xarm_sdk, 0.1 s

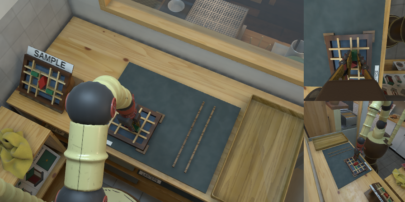R 438 202 77, 8 -4 -100, -98 -17 -7, 18. Camera 77 -187 1352, 35 28 -89, 59 -81 -2
arm.set_servo_cartesian([438.4, 202.2, 77.4, -175.9, -2.9, -80.5])
arm.set_gripper_position(117)

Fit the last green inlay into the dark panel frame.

arm.set_servo_cartesian([437.9, 203.2, 73.8, -175.9, -2.9, -80.5])
arm.set_gripper_position(2)
